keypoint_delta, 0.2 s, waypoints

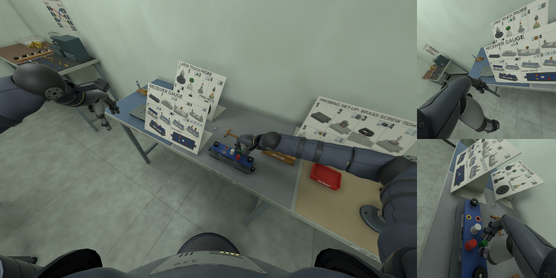R 168 593 416, -3 100 3, -49 -4 87, 19, tips 14 28 125, 24 62 126, 5 63 126, -10 43 56, -22 41 51. L -360 346 391, 0 100 0, 17 0 -99, 73, tips 15 -3 125, 24 -91 126, 6 -91 126, -10 -40 66, -21 -39 59. Base. Head 0 50. Camera 679, 0 77 64, 100 0 0

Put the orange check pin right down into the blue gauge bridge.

R500500500503500495497499505t501499500i499504500m500503500r500498505l500498505 L500500500t500500500i500499500m500499500l500500500 B500500500
